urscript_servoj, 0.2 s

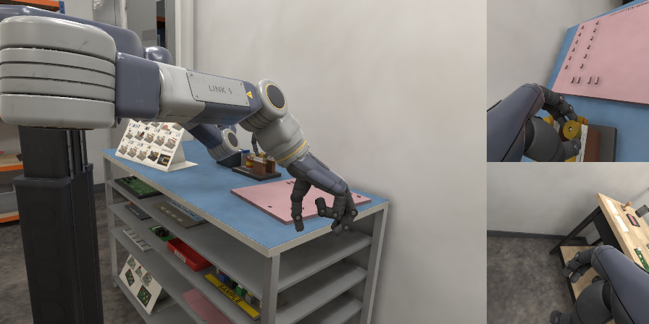R joints 65 98 -94 113 64 -60 58, 492 -240 175, 1 0 -100, 100 0 1, 49, tips 15 14 125, 24 79 126, 6 78 125, -10 40 66, -21 40 60. L joints 41 54 40 69 6 -108 -77, 414 587 112, 2 0 -100, -98 19 -2, 21, tips 15 -29 124, 25 -66 126, 6 -65 125, -10 -41 58, -22 -41 52. Torso joints 619. Base. Camera 366 -797 428, -2 97 -25, 100 3 4
servoj([1.1316, 1.7021, -1.6442, 1.9707, 1.1172, -1.0481, 1.0074]) # right
rq_move(125) # right
set_thumb([0.015, 0.014, 0.125]) # right
set_index([0.024, 0.079, 0.126]) # right
set_middle([0.006, 0.078, 0.125]) # right
set_ring([-0.010, 0.040, 0.066]) # right
set_little([-0.021, 0.040, 0.060]) # right
servoj([0.7081, 0.9471, 0.6969, 1.2028, 0.1088, -1.8825, -1.3482]) # left
rq_move(198) # left
set_thumb([0.015, -0.029, 0.124]) # left
set_index([0.025, -0.066, 0.126]) # left
set_middle([0.006, -0.065, 0.125]) # left
set_ring([-0.010, -0.041, 0.058]) # left
set_little([-0.022, -0.041, 0.052]) # left
set_torso([0.619])
set_base([0.000, 0.000, 0.0000])

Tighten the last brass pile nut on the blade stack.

servoj([1.1320, 1.7016, -1.6446, 1.9698, 1.1176, -1.0472, 1.0062]) # right
rq_move(124) # right
set_thumb([0.015, 0.014, 0.124]) # right
set_little([-0.022, 0.040, 0.059]) # right
servoj([0.5354, 0.8451, 0.7798, 1.4506, -0.0295, -1.7006, -0.9682]) # left
rq_move(181) # left
set_thumb([0.015, -0.024, 0.124]) # left
set_index([0.025, -0.069, 0.126]) # left
set_middle([0.006, -0.069, 0.125]) # left
set_little([-0.021, -0.040, 0.052]) # left
set_base([0.000, 0.000, 0.0002])
